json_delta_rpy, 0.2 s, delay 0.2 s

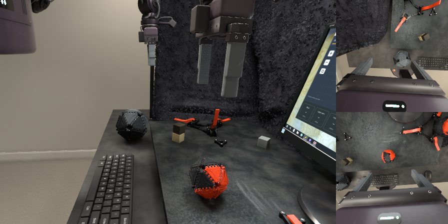R 527 -183 241, 0 0 -100, 0 -100 0, 110. L 454 303 246, 5 -5 -100, -2 -100 5, 110. Camera 398 -507 286, 15 95 -29, 99 -15 4

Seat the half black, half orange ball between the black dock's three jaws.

{"right": {"position": {"x": -1.9, "y": -22.0, "z": 2.8}}, "left": {"position": {"x": -17.0, "y": -13.6, "z": -12.7}, "rotation": {"roll": -4.7, "pitch": -5.2, "yaw": -1.5}}}
